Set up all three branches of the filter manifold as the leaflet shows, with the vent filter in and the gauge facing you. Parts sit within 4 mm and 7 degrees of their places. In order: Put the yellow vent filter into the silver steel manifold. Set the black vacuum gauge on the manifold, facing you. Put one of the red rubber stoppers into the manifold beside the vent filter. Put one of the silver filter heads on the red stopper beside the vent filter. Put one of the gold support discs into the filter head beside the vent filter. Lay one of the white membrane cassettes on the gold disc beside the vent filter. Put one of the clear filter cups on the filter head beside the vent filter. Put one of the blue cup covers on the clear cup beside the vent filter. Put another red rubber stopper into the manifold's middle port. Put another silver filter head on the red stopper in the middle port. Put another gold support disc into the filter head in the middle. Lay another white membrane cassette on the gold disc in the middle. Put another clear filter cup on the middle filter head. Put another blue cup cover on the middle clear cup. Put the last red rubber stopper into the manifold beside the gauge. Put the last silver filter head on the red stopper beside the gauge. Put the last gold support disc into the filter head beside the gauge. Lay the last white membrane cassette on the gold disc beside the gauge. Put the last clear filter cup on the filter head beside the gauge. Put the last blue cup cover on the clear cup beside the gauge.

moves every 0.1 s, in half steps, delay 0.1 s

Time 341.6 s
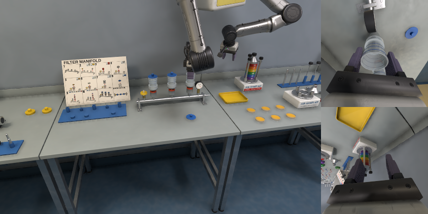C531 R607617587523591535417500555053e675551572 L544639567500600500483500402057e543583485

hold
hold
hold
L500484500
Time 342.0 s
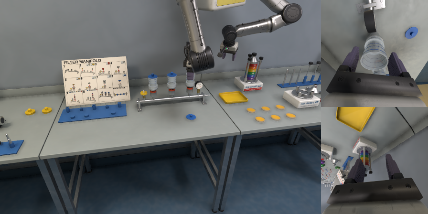C531 R607617587523591535416500555053e675551572 L544639567500600500483500402072e543583485

L501468497
L500460488
L499460475
L497468453498500501500
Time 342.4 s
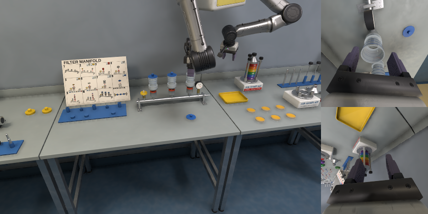C531 R607617588523591535417500555053e675551572 L544632565500600500483500402072e544582484

L497478434
L496498420
L494516414e472460421
L495534416
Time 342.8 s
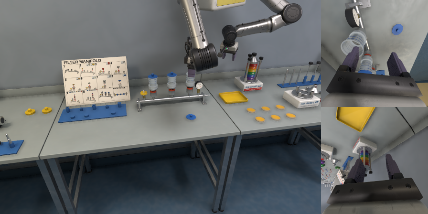C531 R607617587523591535417500555053e675551572 L543630550500600500483499402072e543576471

L496544418500500500464
L499550421
L496552425
L496558432e473476467
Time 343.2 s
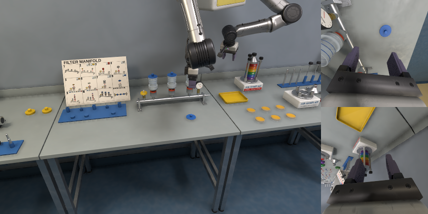C531 R607617587523591535417500555053e675551572 L543639532500600500483499402069e537568456

L499564442
L499574461
L501582478
L500588493e497530530
